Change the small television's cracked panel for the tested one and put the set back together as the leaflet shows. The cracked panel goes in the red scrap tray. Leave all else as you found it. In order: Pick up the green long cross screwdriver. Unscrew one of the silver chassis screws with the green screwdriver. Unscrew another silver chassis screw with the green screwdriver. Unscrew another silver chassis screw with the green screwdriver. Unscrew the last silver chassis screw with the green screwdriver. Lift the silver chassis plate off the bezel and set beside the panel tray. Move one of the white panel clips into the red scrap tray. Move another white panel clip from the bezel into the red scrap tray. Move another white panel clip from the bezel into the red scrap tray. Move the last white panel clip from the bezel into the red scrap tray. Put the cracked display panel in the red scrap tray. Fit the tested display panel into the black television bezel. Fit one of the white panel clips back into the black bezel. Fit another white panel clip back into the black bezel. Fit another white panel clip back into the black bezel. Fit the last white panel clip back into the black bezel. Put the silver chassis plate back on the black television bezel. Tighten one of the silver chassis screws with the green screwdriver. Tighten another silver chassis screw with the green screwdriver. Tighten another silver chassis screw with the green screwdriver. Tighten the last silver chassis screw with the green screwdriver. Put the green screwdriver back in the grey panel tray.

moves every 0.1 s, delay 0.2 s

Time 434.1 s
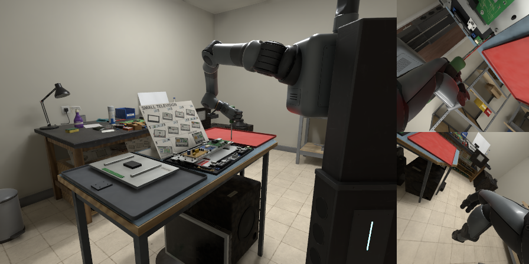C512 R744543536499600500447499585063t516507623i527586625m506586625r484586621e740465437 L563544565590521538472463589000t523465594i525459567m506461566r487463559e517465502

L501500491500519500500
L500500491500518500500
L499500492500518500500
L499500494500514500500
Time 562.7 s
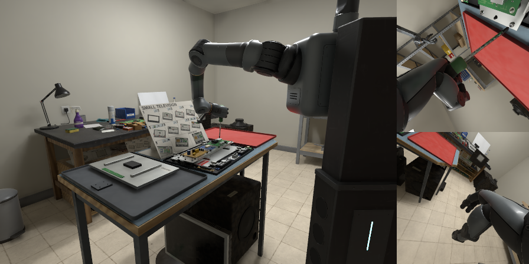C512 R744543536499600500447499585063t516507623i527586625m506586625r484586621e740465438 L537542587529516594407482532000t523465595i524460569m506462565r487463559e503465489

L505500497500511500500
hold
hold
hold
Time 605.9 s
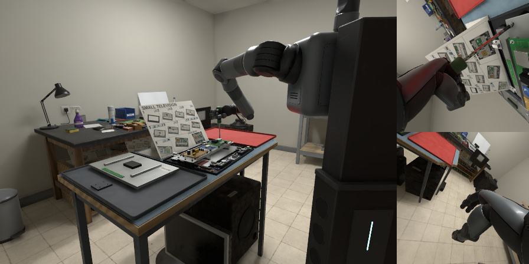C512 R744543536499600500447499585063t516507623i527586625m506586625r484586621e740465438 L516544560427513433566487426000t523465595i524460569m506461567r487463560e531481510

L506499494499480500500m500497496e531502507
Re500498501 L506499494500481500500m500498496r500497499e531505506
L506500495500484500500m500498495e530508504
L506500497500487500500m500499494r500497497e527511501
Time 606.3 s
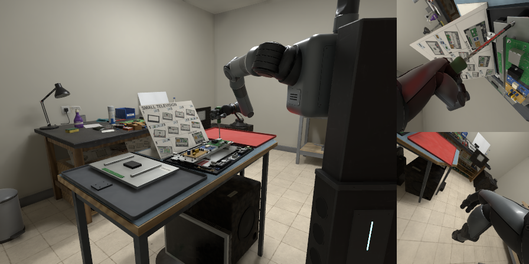C512 R744543536499600500447499585063t516507623i527586625m506586625r484586621e740467437 L520544556450513414585487448000t523465595i524460569m506461567r487463560e544480515

L504500498500492500500m500499493e516509500
Re500498501 Le506503500
L500500500
hold
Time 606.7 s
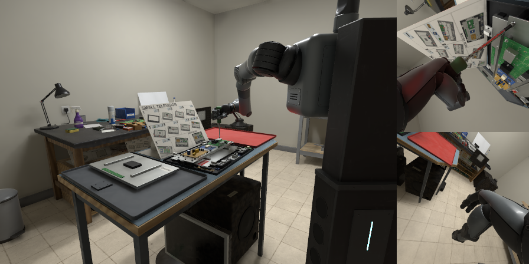C512 R744543536499600500447499585063t516507623i527586625m506586625r484586621e740466437 L523544554468513406593487466000t523465595i524460569m506461567r487462560e554484516

hold
hold
hold
L499496500500502499500
L498492501500505499500
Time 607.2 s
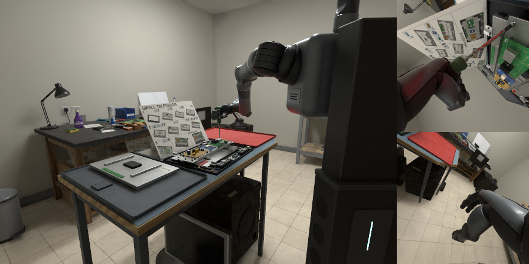C512 R744543536499600500447499585063t516507623i527586625m506586625r484586621e740465437 L523544554468513406593487466000t523465595i524460569m506461566r487463560e555485516

L496492503500511500500
L493495505500516500500
L493498505500518500500e486477498
L494500505501519500500e485479497
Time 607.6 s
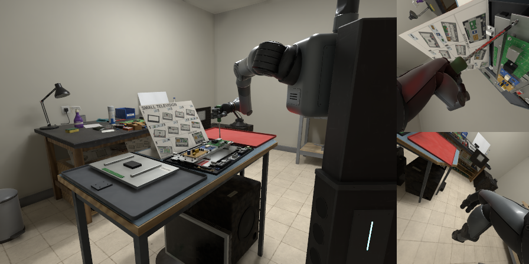C512 R744543536499600500447499585063t516507623i527586625m506586625r484586621e740465437 L522542555460513409590486458000t523465595i524460569m506461566r487462560e553478516

L493501506501519500500e484482496
L493500506500519500500e482485495
L494499506500519500500e479488494
L495500506500519500500e480490494
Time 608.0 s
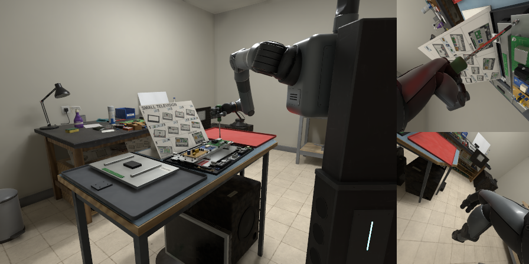C512 R744543536499600500447499585063t516507623i527586625m506586625r484586621e740466437 L518541558436513424575487435000t523465595i524460569m506461566r487462560e548469515

L495500508500519499500e479492493
Re500498501 L496500508500519499500e476496492
L496500507500518500500e473499491
Re500498501 L496500507500518500500e473501489
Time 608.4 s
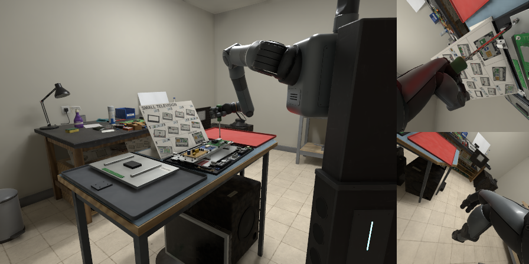C512 R744543536499600500447499585063t516507623i527586625m506586625r484586621e740466437 L515541562417513446552486416000t523465595i524460569m506461566r487462560e539465512

L497501508500519500500e473503488
L498500508500519500500e473504487
L499499508500519500500e473504486
Re500502499 L499500509500519500500e474506485
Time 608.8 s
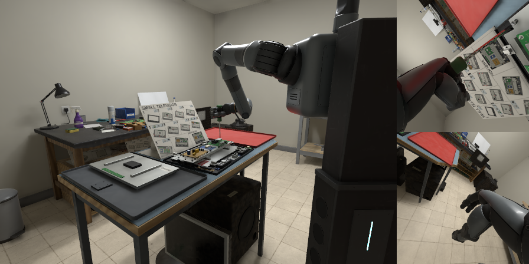C512 R744543536499600500447499585063t516507623i527586625m506586625r484586621e740465437 L513542567405514472527486405000t523465595i524460569m506461566r487462560e527465508

L500501509500519500500e474507483
L500501508500519500500e475508482
L501500509501519500500e476507481
L502500509500519500500e477509480
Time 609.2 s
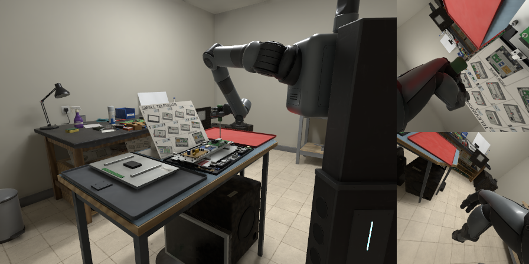C512 R744543536499600500447499585063t516507623i527586625m506586625r484586621e740465438 L513542572401514500498486401000t523465595i524460569m506461566r487462560e516467501

L502500509500519500500e477508479
Re500499500 L502501509500519500500e482504481
L502501508500519500500e484500482
Re500502499 L503500507500519500500e484502480
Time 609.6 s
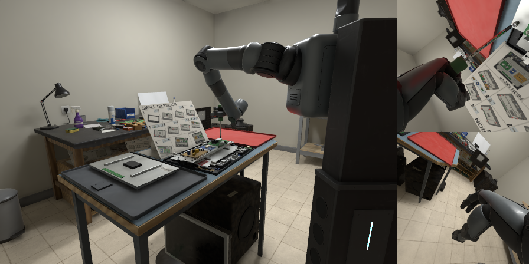C512 R744543536499600500447499585063t516507623i527586625m506586625r484586621e740465438 L514541577405514528470486405000t523465595i524460569m506461566r487462560e506471493

L503499507500519500500
L504500506500519500500
L504500507500519500500
L505501507500519500500
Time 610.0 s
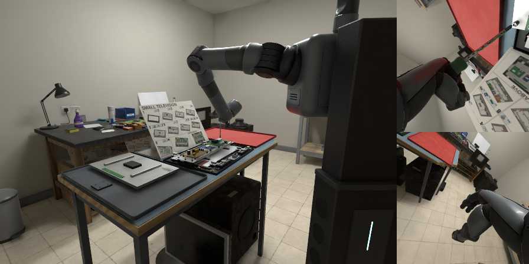C512 R744543536499600500447499585063t516507623i527586625m506586625r484586621e740465437 L516541581417513554445486418000t523465595i524460569m506461566r487462560e500471485

L505501506500519499500
L506500505499519499500
L506500504499519500500
L505500503500519500500e498495495
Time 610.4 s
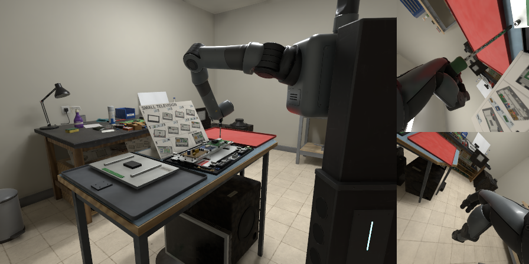C512 R744543536499600500447499585063t516507623i527586625m506586625r484586621e740465437 L520541585435513575424487437000t523465595i524460569m506461566r487462559e497470480

L506500504500519500500e500494499
L506500505499519500500e502494502
L507501504499519500500e504494505
L508500502499519499500e506493508
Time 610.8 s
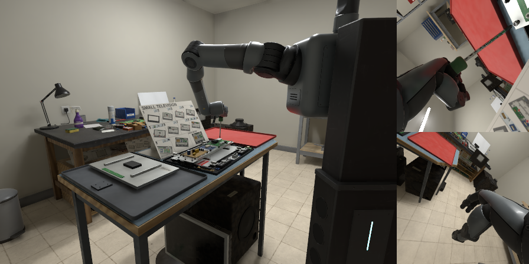C512 R744543536499600500447499585063t516507623i527586625m506586625r484586621e740465438 L525541587459513591409487461000t523465595i524460569m506461566r487462560e495468478

L508500501499519499500e506494509
L508500501499519500500e506497509
L508501500499519501500
L508500500500519500500
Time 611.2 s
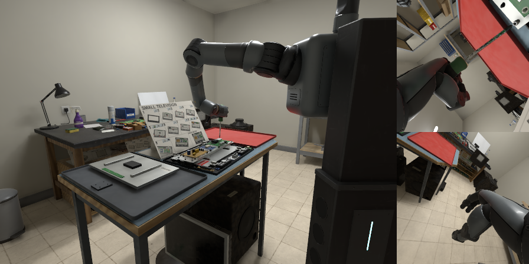C512 R744543536499600500447499585063t516507623i527586625m506586625r484586621e740465438 L529541588487513598402487489000t523465595i524460569m506461566r487462560e497466480

L508500499500519500500
L509500498499519500500
L509500497499519500500
L508501496500519500500
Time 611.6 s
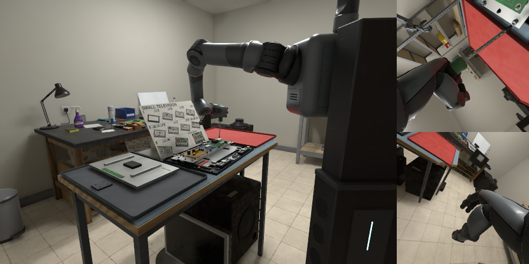C512 R744543536499600500447499585063t516507623i527586625m506586625r484586621e740465438 L534542588516513598402486517000t523465595i524460569m506461566r487462560e501466486

L508501495500518500500
L507500495500517500500
L504499496500511500500
hold
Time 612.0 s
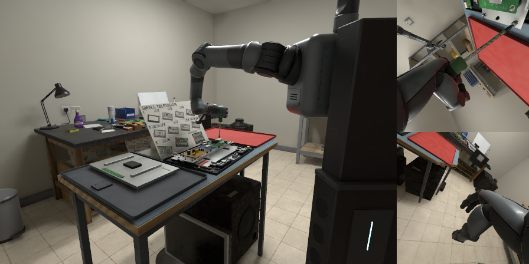C512 R744543536499600500447499585063t516507623i527586625m506586625r484586621e740465437 L539542586543514589411487544000t523465595i524460569m506461566r487462560e506468493

hold
L500500500
hold
hold
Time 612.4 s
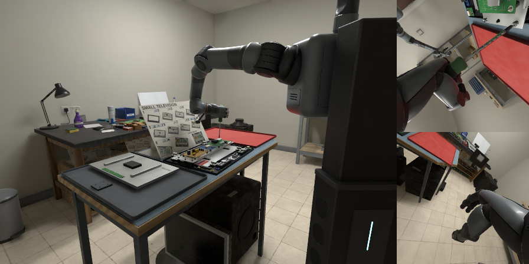C512 R744543536499600500447499585063t516507623i527586625m506586625r484586621e740465437 L540542585551514585416487553000t523465595i524460569m506461566r487462560e508470495

L501500501
L502501501
L502501501
L502502500
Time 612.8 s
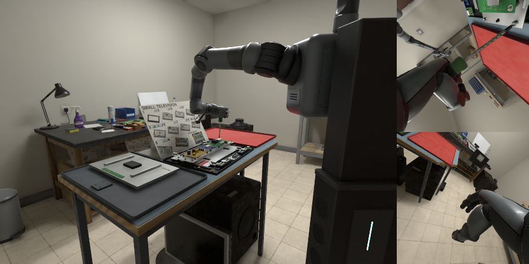C512 R744543536499600500447499585063t516507623i527586625m506586625r484586621e740465438 L540542585551513585416487553000t523465595i524460569m506461566r487462560e508470495

L501502500
L500502499500500499500
L500502500
hold
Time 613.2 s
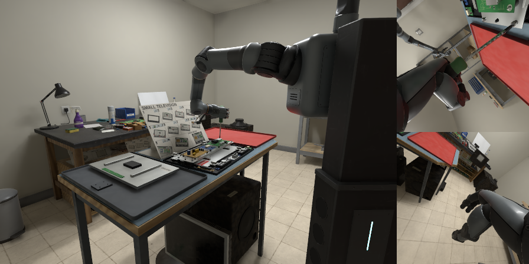C512 R744543536499600500447499585063t516507623i527586625m506586625r484586621e740465438 L541543586551513585416487553000t523465595i524460569m506461566r487462560e508471495

hold
hold
L497501502500492500500
L494502504500484500500
L493502503500482501500
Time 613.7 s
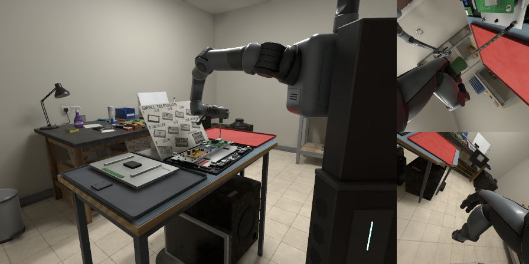C512 R744543536499600500447499585063t516507623i527586625m506586625r484586621e740465438 L541544586551513585416487553000t523465595i524460569m506461566r487462560e509472496

L492501503501482500500
L491501502501482500500
L491501502500482500500
L491501502500482500500
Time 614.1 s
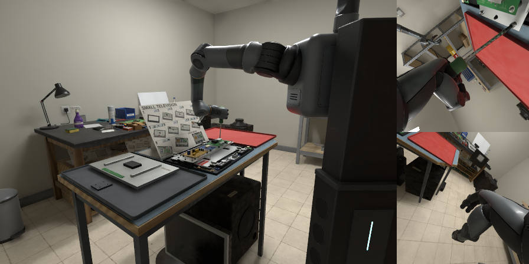C512 R744543535499600500447499585063t516507623i527586625m506586625r484586621e740465438 L537544588528513595405487530000t523465595i524460569m506461566r487462560e504468490

L490501502500482500500
L491501501500482500500
L492501500501481500500
L492501499501482500500
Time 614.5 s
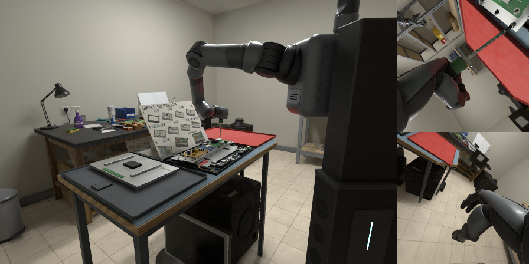C512 R744543536499600500447499585063t516507623i527586625m506586625r484586621e740465438 L532544589501513599401487503000t523465595i524460569m506461566r487462560e499468484

L491501499501482500500
L491500498501482499500
L491500497501482499500
L491500497501481500500
